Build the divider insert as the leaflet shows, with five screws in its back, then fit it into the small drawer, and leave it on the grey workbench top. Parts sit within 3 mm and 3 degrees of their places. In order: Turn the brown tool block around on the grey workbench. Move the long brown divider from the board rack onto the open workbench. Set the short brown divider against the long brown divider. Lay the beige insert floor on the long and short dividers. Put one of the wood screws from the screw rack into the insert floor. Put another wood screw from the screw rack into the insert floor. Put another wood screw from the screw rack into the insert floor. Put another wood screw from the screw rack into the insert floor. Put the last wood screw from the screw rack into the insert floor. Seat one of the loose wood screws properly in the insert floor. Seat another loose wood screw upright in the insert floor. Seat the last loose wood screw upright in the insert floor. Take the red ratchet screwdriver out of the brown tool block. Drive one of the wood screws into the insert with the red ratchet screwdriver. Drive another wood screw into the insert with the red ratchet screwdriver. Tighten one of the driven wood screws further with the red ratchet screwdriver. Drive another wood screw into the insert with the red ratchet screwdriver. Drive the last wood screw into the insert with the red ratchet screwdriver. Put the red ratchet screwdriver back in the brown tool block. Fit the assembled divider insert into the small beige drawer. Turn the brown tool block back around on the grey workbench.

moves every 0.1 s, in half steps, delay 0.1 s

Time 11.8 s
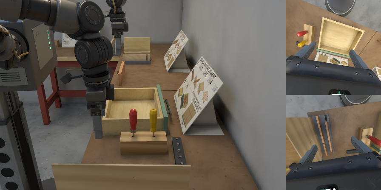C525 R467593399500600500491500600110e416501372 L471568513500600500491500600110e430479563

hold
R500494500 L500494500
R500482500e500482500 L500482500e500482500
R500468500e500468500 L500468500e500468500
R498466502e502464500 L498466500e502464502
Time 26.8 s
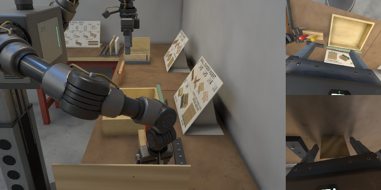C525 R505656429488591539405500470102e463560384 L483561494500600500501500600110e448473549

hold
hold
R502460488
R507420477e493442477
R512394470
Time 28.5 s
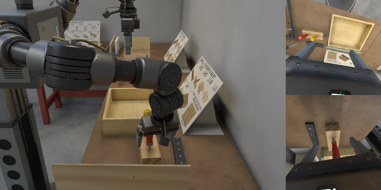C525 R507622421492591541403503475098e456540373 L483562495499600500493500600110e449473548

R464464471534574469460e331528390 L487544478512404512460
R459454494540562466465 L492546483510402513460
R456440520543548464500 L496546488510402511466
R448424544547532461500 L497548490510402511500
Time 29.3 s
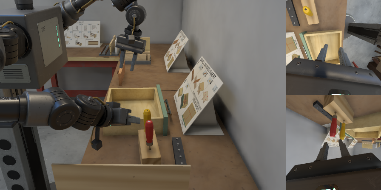C525 R489602425560547564420533550034e400549342 L480581488479598500404479516036e467496545

R428530445517538504500 L496566482516404514500
R421552428512544514500 L496568482516402514500
R418562420510544517500 L495566480516402514500
R420562418511544519500 L493564481516404514500
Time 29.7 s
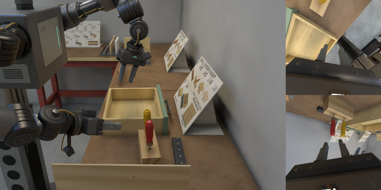C525 R474606416575540553436525572034e384545341 L479594484471596494417472451036e474512545

R426560417509544519500e456484502 L491560481516406514500
R428562417509544519500 L491558481516404514500e519572522
R428562419509544519500 L494552483516402514500e513554522
R426562419509544519500e508496499 L496548484516404514500e511552525
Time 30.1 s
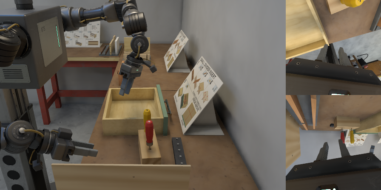C525 R459618400582547532458513590034e374541342 L478606480469594485468474409036e479528549

R426560421507544519500e526500496 L496546486516404514500e509560523
R427560425506542517500e530508496 L496548486516402514500e509568521
R436554432506538515500e524516497 L494548489514404514500e507566521
R448542447506530511500e518514498 L495546491514408514500
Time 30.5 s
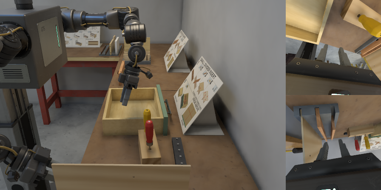C525 R444630384582557510485504599034e377541342 L477616477474593476534485407036e481539553

R465528466505520509500e514512498 L497540492514414512500e501532510
R482514484503512504500 L497530492512432511500e500540498
R495504495500504502500 L499518494507456507500
R502498500 L502508498503478504500
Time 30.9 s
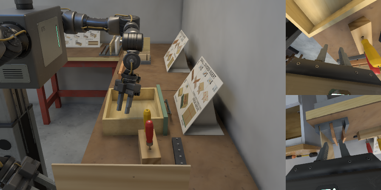C525 R436636376579562500501500600034e380543341 L476624475481594471580498440036e481549555

L502504500
hold
hold
hold
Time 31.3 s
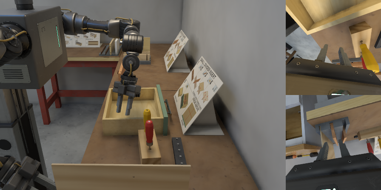C525 R436636376579562499501500600034e379543341 L476625475483594470586500449036e481552555

R524524501
R548544499500502500500
R559552500
R553546501
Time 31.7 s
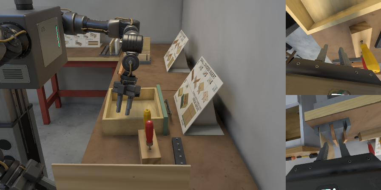C525 R441640376579562499501500600034e382547341 L476625475483594470586499448036e481552555

R543536504
R535528505
R525520503
R516512500
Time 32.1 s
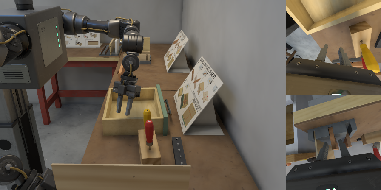C525 R450648376579562499502500600034e388555342 L476625475483594470586500448036e481552555

R508506497
hold
hold
R500498502500500500466
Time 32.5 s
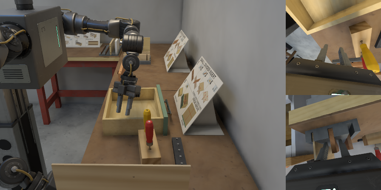C525 R452650376579562499502500600034e389556342 L476625475483594470586500448036e481552555

hold
hold
hold
hold
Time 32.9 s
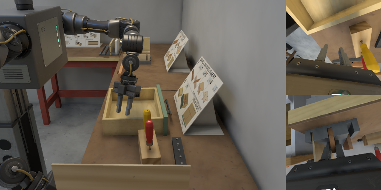C525 R452650376579562499501500600012e389556342 L476625475483594470586500448036e481552555

hold
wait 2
R494476501
R490452501
R484430502
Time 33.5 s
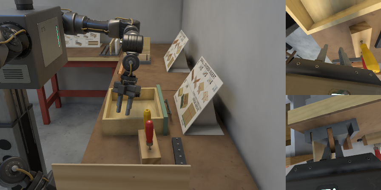C525 R452649376578562499501500600012e388555342 L476625475483594470586500448036e481552555

R478422505499498496500 L498498502
R461418513501490494500
R445424524503480494500
R426436534505466491500
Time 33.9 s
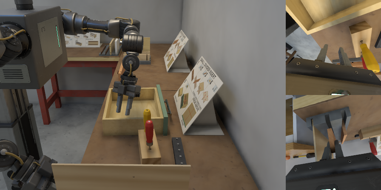C525 R447634377579562501499500600012e380542341 L476625475483594470586500448036e481552555

R421448545507452491500e454424515
R436468547503442494500
R458486548500436498500
R487512548496436503500
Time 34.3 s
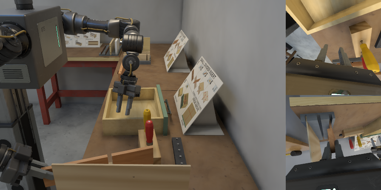C525 R433624385577558527468498595012e371526344 L476625475483594470586500448036e481551555

R505534550493438505500
R518554560494442503500
R522566572496448501500
R522570572500458498500
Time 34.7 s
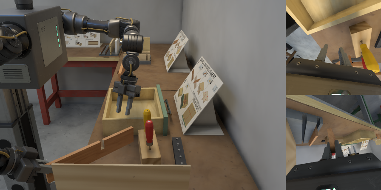C525 R432630396556562555431499572012e375527343 L476625475483594470586500448036e481551555

R519566562502466498500
R512560543502478498500
R506552525502488498500
R499538508
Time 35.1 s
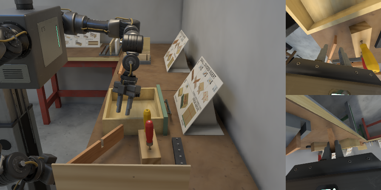C525 R436643408541562567415500553012e384544341 L476625475483594470586500448036e481551555

R496522503
R498508498
hold
hold
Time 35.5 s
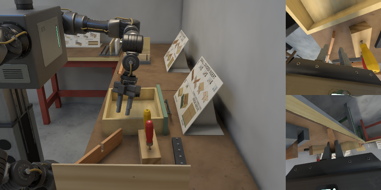C525 R436649409541562567414500551012e386549341 L476625475483594470586500448036e481551555

hold
hold
R500506502 L493532491
R500514502504500497500 L485564482
R500516502 L481584476
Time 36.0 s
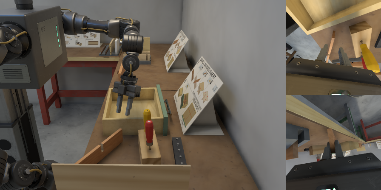C525 R436649409541562567414500551012e387549341 L476627474483594470586499448036e481553554

R502510498 L485580476
R500504500 L485574480502500500500
R498502500500500500520 L485566482
R498500502 L486556486
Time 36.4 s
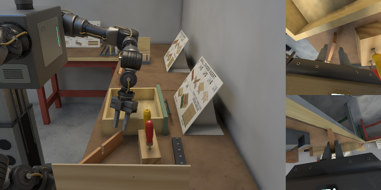C525 R436652409541561568414500551012e388551342 L473643469482594471586500448036e478564549

L488544489
L493526495
L498510498
R500500500
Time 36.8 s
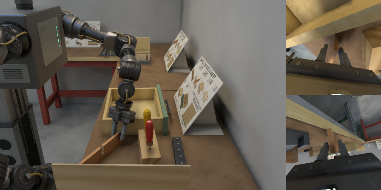C525 R436652409541561568414500551032e388552342 L470652467482594471585500448036e476570545

L500500500
hold
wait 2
R494466487500502502500 L498504498
R492432475501504506500 L497510496498500500464
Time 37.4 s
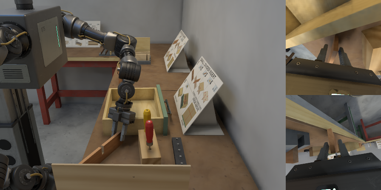C525 R436652409541561568414500551032e388552342 L470652467482594471586500448036e476570545

R507412477502512518500
R529410490504520532500 L498504500500500500500
R552412497504528544500
R566418493501534548500
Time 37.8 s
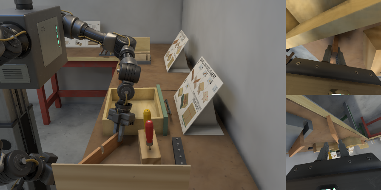C525 R437637405539565566419490558032e381537341 L470654466482594471586500448012e476571545

R576444483492540542500
R581472475483544535500
R584492468476546528500
R586498462471548524500
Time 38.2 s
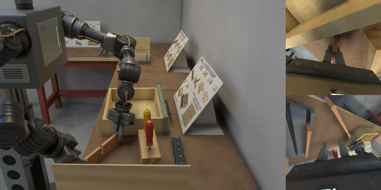C525 R454625401534580550447473580032e384537341 L470654466482594471586500448012e475571545

R584502462467548523500
R582502462467548523500
R580502463469546523500e631582526
R576504465471544522500e636562536
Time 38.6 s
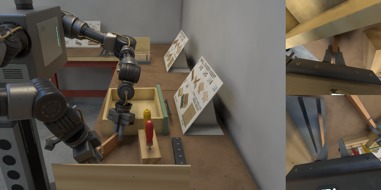C525 R468625395533591524475484596032e397550342 L470654466482594471586500448012e475571545

R561504473476534517500e616528534
R540504484482522513500e580504525
R517502492e542494514
Re517494506 L500500500
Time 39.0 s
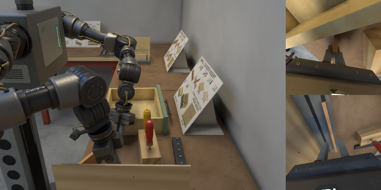C525 R480625389525597502500498600032e418557348 L470654466482594471586500448012e476571544

R498502500
hold
hold
R508532499500502514500e530506514
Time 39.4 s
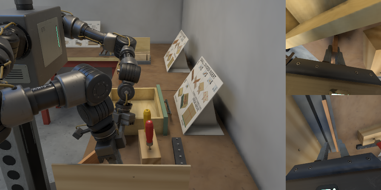C525 R481625389524597500501500600032e421556349 L470654466482594471586500448012e476571545

R516562498500502528500e563508530
R520578499498500533500e576508538
R518574501500500528500e568506537
R510566501499500520500e549508530
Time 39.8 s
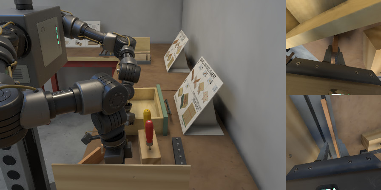C525 R483635388510600500502500600032e430557353 L470654466482594471586500448012e476571545

R506556499499500510500e533504522
R502548500e520502513
R502540500500500500500e509506507
R500530500e503512504
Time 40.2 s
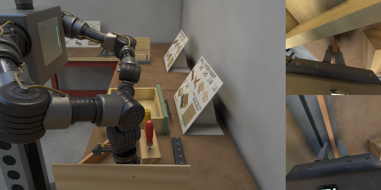C525 R485647388500600500502500600032e438558358 L470654466482594471586500448012e475571545

R500520500
hold
R500502500
hold
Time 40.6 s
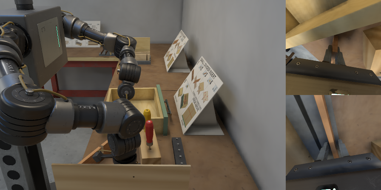C525 R485652388500600500502500600032e438560359 L470654466482594471586500448012e476571545

R500500500500500500468
hold
hold
hold
hold
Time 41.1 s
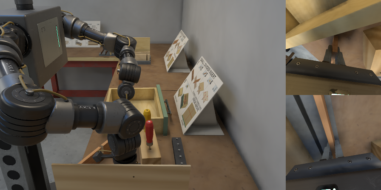C525 R485652388500600500501500600012e438560359 L470654466482594471586500448012e476571545

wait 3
R500472500
R499444504e501460494
R494420513504494497500e494436487
R483414525512486496500e479428479
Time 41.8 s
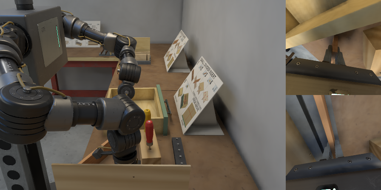C525 R485647388500600500501500600012e438557358 L470654466482594471586500448012e476571545

R472402532527470492500e446436463
R465392539541452488500
R461384542554438482500
R456382545560428480500
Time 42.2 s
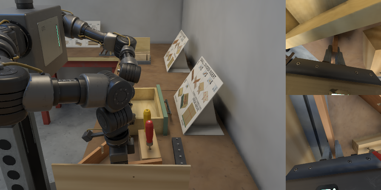C525 R481628394504599516482485597012e429544352 L470654466482594471586500448012e475570544

R454382547561424475500
R453386551559422474500
R465400565552418465500
R481412583542414456500
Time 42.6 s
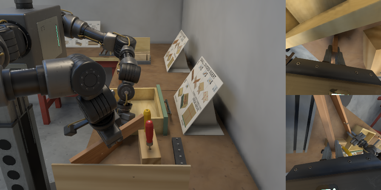C525 R472606403501584554436459565012e413541345 L470654466482594471586500448012e475570544

R497426597533414445500
R504442602526414440500e549482517
R501476595510414442500
R493514578491418449500
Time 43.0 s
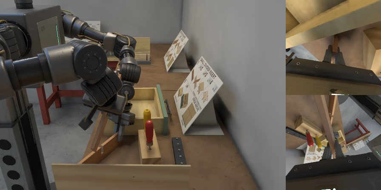C525 R470591421490571570402480507012e418539347 L470654466482594471586500448012e475571544

R484562561470420458500
R480596543453426464500
R483614535441430466500e630482591
R488614532438432464500e635470613
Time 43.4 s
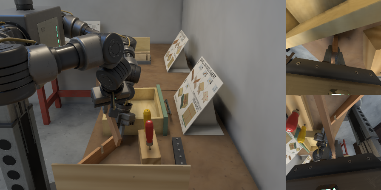C525 R467604434479588542415504448012e444535361 L470654466482594471586500448012e476571544

R488608530443436466500e632466635
R485596522449446471500e615474648
R486584514463462479500e588500623
R491570507478478487500e554528583
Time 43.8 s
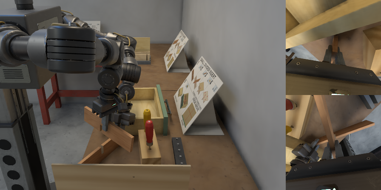C525 R464623439489599503440496420012e463531382 L470654466482594471586500448012e476571544

R496550503491490495500e525532537
R497532496
R500512498
hold
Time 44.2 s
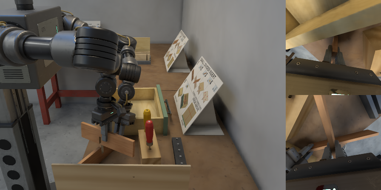C525 R463634440495600492449491414012e470536393 L470654467482594471586500448012e476571544

R498498502
hold
hold
R498508500
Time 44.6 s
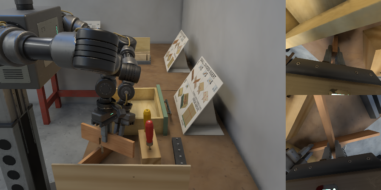C525 R463635440495600492449491415012e470536393 L470654466482594471586500448012e476571544

R496514501502502498500
R496516501
R498512500
R500506502
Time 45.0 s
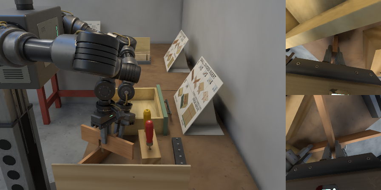C525 R463637440496600493448492415012e470538393 L470654466482594471586500448012e476571544

R501502504
R503502506
R503502506
R503502506
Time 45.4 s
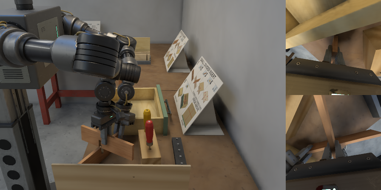C525 R463638440496600493448492415012e470539393 L470654466482594471586500448012e476571544

hold
R501500504504500497500
R500502502506500497500
R500504500508500497500
